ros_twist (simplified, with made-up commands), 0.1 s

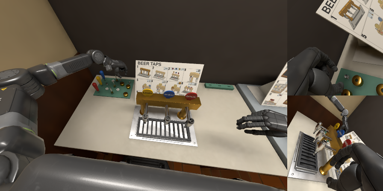R 252 -387 222, 14 38 -91, 31 86 40, 26, tips 15 26 124, 24 67 126, 7 68 126, -10 40 66, -21 39 60. L 592 222 152, 7 -7 -99, -70 70 -10, 15, tips 15 -25 124, 15 -68 125, 6 -43 75, -10 -40 66, -21 -39 60. Base. Head 7 52. Camera 77 8 618, 60 7 -80, 12 -99 0

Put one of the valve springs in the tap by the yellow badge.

right_twist: {linear: {x: 0.000, y: 0.000, z: 0.000}, angular: {x: 0.00, y: 0.00, z: 0.00}}
right_gripper: {position: 0.026}
right_thumb: {thumb_x: 0.000, thumb_y: 0.000, thumb_z: 0.000}
right_index: {index_x: 0.000, index_y: 0.000, index_z: 0.000}
right_middle: {middle_x: 0.000, middle_y: 0.000, middle_z: 0.000}
right_ring: {ring_x: 0.000, ring_y: 0.000, ring_z: 0.000}
right_little: {little_x: 0.000, little_y: 0.000, little_z: 0.000}
left_twist: {linear: {x: 0.029, y: -0.014, z: -0.030}, angular: {x: 0.09, y: 0.10, z: 0.00}}
left_gripper: {position: 0.016}
left_thumb: {thumb_x: 0.000, thumb_y: 0.000, thumb_z: 0.000}
left_index: {index_x: 0.000, index_y: 0.000, index_z: 0.000}
left_middle: {middle_x: 0.000, middle_y: 0.000, middle_z: 0.000}
left_ring: {ring_x: 0.000, ring_y: 0.000, ring_z: 0.000}
left_little: {little_x: 0.000, little_y: 0.000, little_z: 0.000}
cmd_vel: {linear: {x: 0.000, y: 0.000}, angular: {z: 0.00}}
head: {pan: 0.00, tilt: 0.00}
